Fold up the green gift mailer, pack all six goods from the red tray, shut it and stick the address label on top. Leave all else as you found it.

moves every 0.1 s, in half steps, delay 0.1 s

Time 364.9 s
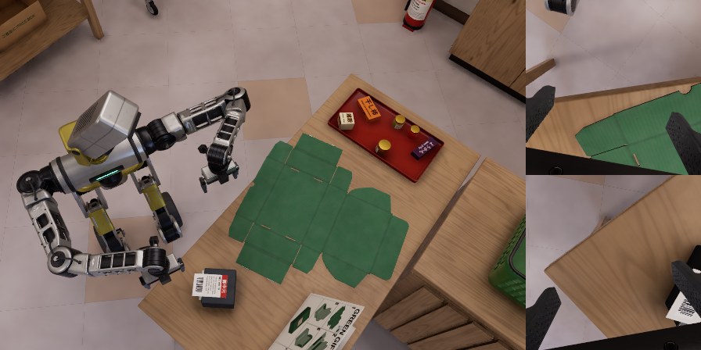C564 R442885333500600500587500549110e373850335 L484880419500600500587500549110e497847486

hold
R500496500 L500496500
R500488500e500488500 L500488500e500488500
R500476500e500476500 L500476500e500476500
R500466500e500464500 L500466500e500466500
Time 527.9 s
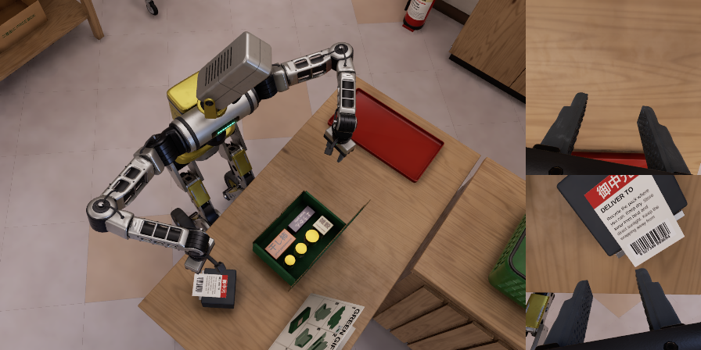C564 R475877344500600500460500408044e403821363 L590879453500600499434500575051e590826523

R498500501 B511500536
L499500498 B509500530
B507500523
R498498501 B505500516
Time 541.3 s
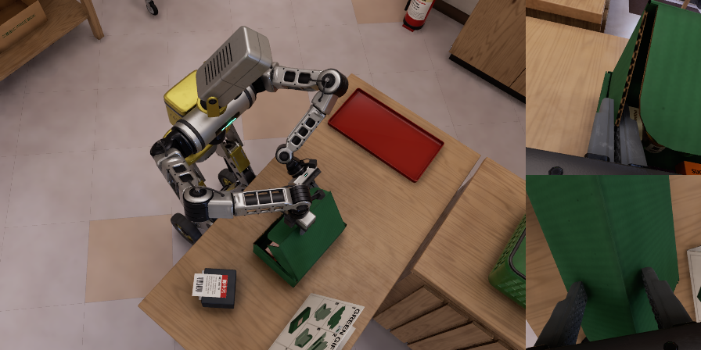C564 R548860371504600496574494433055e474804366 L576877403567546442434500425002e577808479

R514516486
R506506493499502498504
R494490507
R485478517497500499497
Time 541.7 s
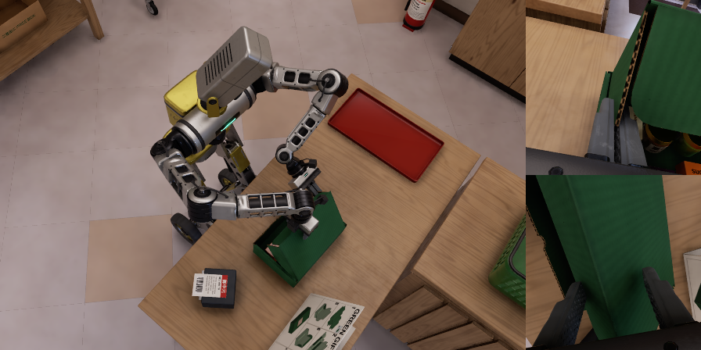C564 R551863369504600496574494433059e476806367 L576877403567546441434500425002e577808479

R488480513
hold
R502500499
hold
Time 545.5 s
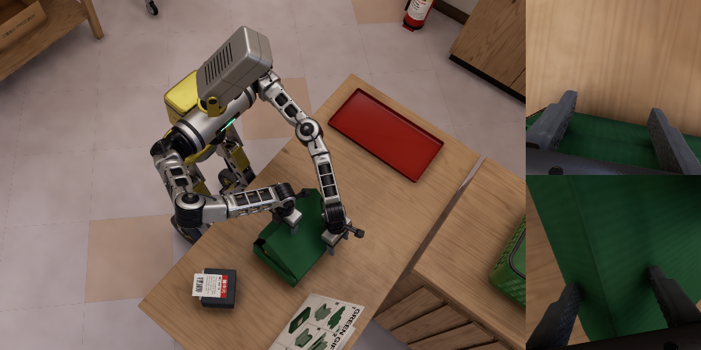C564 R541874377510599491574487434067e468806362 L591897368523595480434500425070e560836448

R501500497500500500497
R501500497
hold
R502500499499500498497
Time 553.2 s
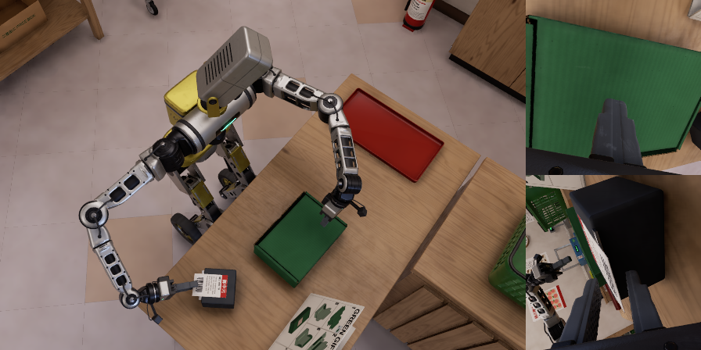C564 R468894330592529528469595502026e389843372 L575879381475593472438463431000e577828468

hold
hold
hold
R498510501
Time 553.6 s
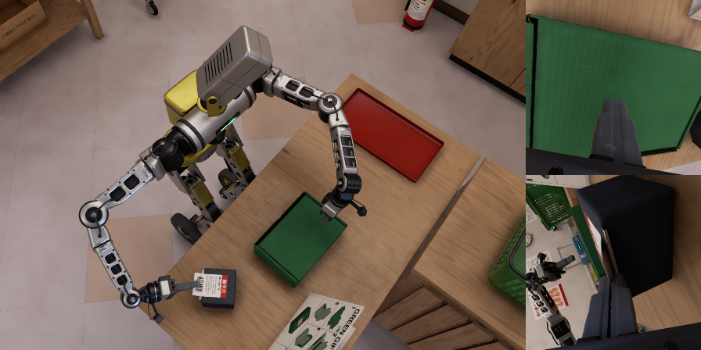C564 R468893330592528527471596501000e389843371 L575879382475593472438463431000e578828468

R499492503501500513500
R500468504502500521500e478494521
R495438504501500525500
R487424501500500528500
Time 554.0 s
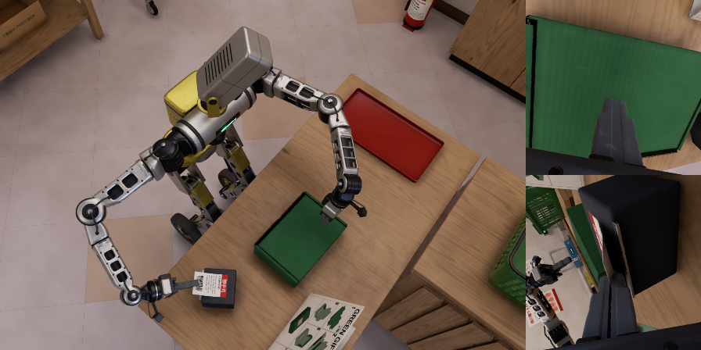C564 R469888331589536528462592502000e387843374 L576880381475593473438463431000e578828468

R488428496501500536500
R490444497504500544500
R491450499503500546500
R489456500502500544500
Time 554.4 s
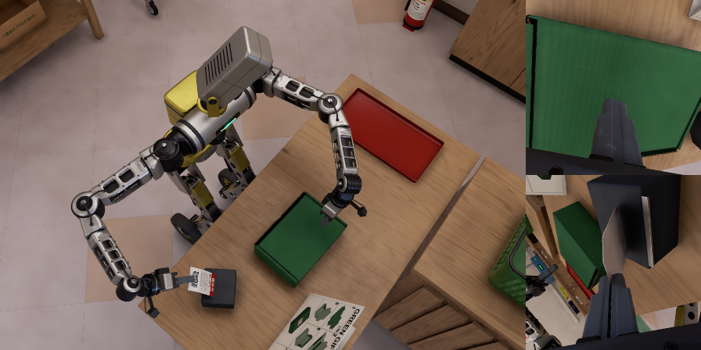C564 R466874330576559528438578503000e385841376 L575879381475593472438463431000e578828468

R492472501502500527500
hold
hold
R500500500500500500500
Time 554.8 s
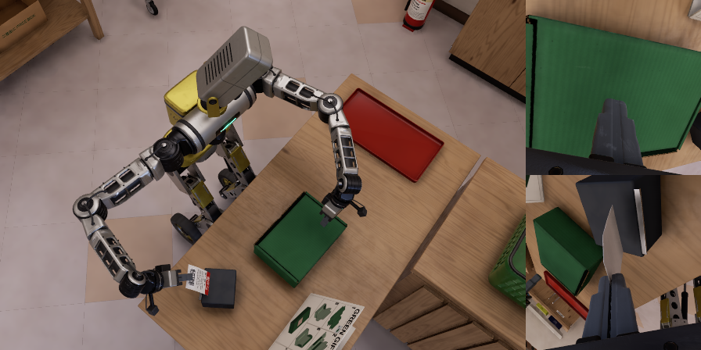C564 R465869331565571528426567503000e387840373 L575879381475593472438463431000e578828468

hold
hold
R541492518
R582484539500504500500
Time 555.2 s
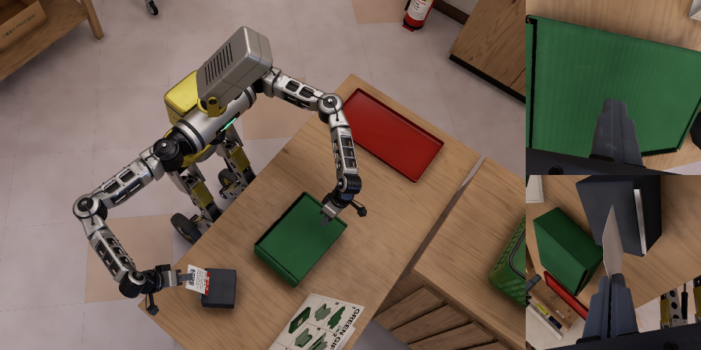C564 R465869331565571528426567504000e387840373 L575879381475593472438463431000e578828468

R603482546500512500500
R604482543500520500500
R601482540500522500500
R595482541499524498500
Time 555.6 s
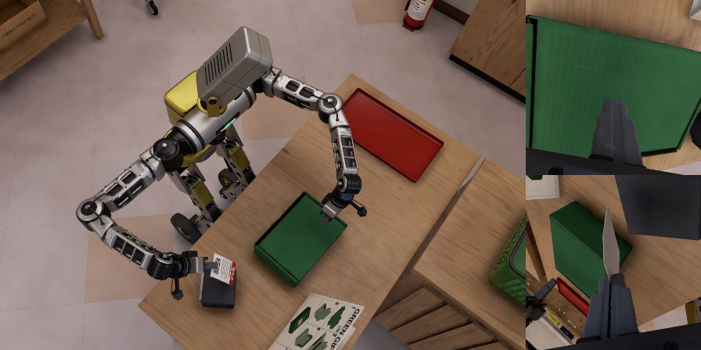C564 R487865340567571521426566511000e391838369 L575879381475593472438463431000e578828468

R594482543499524498500
R593484548502524499500
R597490551502526499500
R598496550499526498500e568482459 Le500500500
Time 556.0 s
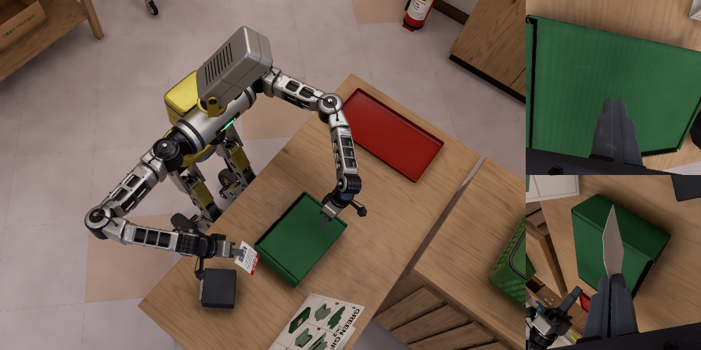C564 R507862350570571509429566524000e399837363 L575879381475593472438463431000e577828468

R600496547499524498500
R598496544500524500500
R596504544502526499500
R594506545500526500500
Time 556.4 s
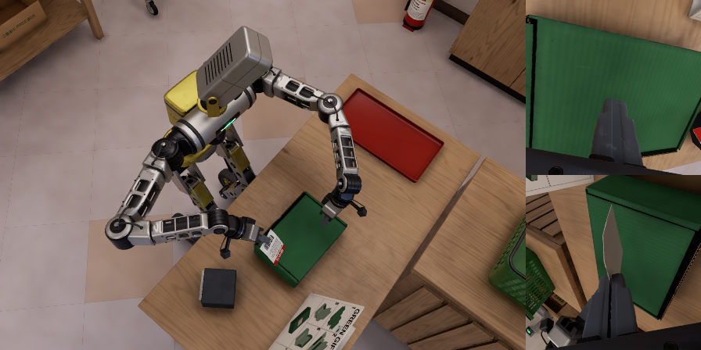C564 R529861360570571496435567536000e416833354 L575879381475593472438463431000e578828468

R597508546500524500500
R600508543500524500500e628478492
R598510544502520499500e626478505
R587510544499516498500
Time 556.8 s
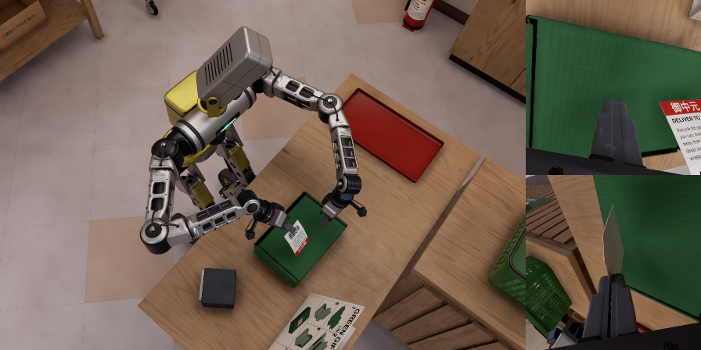C564 R550863370569571484442567546000e443829350 L575880381475593473438463431000e578828468

R550528530
R513546512500504500500
R494544502
R491532505
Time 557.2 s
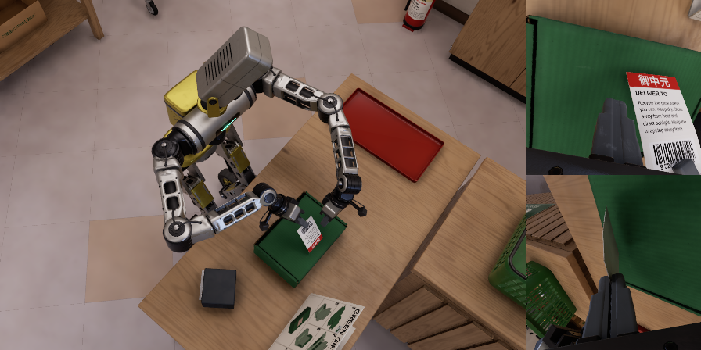C564 R559870376568571480445567550000e458830352 L575879381475593472438463431000e577828468

R485526512
R480528516e495532498 L497502497
R480528516e492546495 L481512477
R482532515e493548498 L464522456
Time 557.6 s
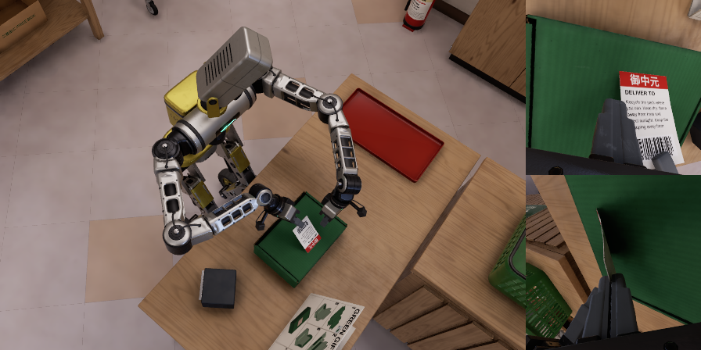C564 R556876379568571481445567549000e457834351 L575880381475593472438463431000e577828468

R487534511e493546498 L458528452
R491538510e494550500 L463528460
R495538508e495552504 L476526471
R496538506e496548506 L482528481
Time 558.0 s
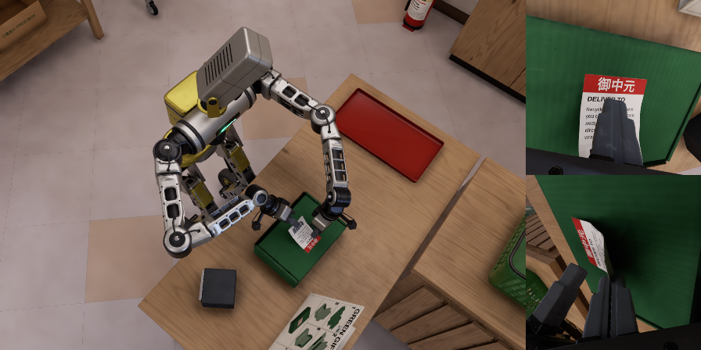C564 R553883381568571481445567550000e456845351 L567886371475593473438463431000e571831459

R497524503 L490528491
R500508500 L497526497
L500522500
L500520500
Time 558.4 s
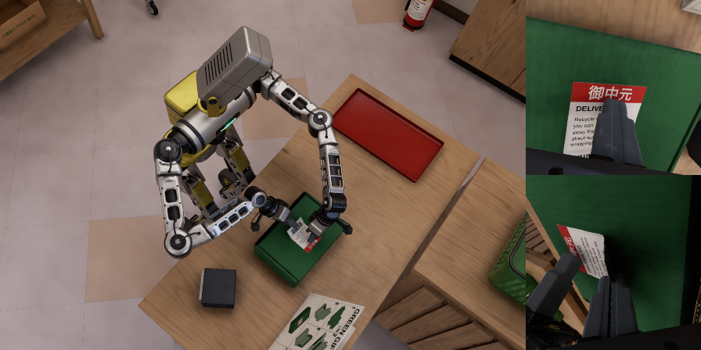C564 R553887382568571480445567549000e456851352 L565891370475593472438463431000e569834456

L501512497
R500500500500500500514
R500500500500500500512
hold
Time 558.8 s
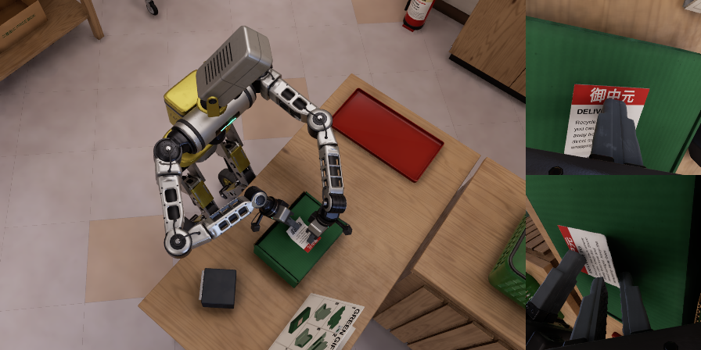C564 R553888382568571480445567550014e456851352 L565892370475593472438463431000e569835456

hold
R496498501
R488492509e496510501
R479486517e492516501
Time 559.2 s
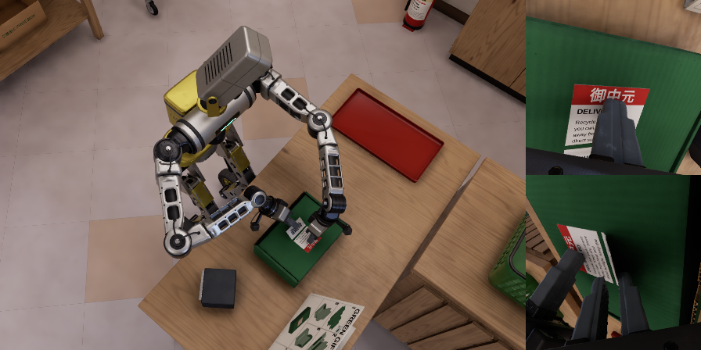C564 R552887382568570480445567549012e455851352 L565892370475593472438463431000e569835456

R473484523e493522503
R474484523e495524504
R484492515
hold
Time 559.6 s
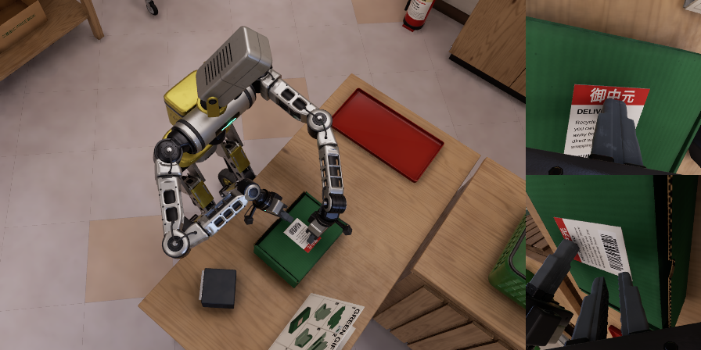C564 R546883387568570480445567549012e454856352 L565892370475593472438463431000e569835456

hold
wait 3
R503502497
hold
hold
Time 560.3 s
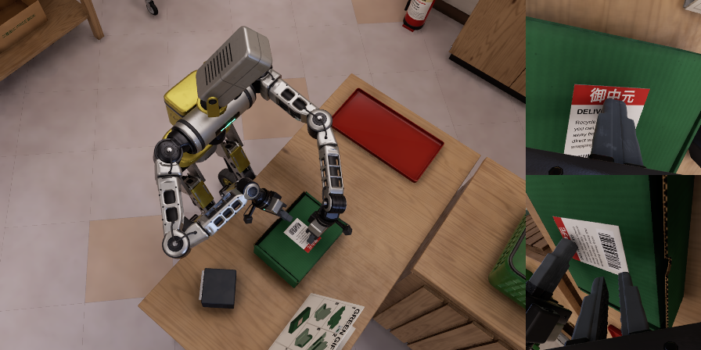C564 R546884387568571480445567549012e454856352 L565892370475593472438463431000e569835456

hold
R477472496e483508500 L496490506503500497500
R451444489 L489474515506500493500
R434444472 L474478527509500490500
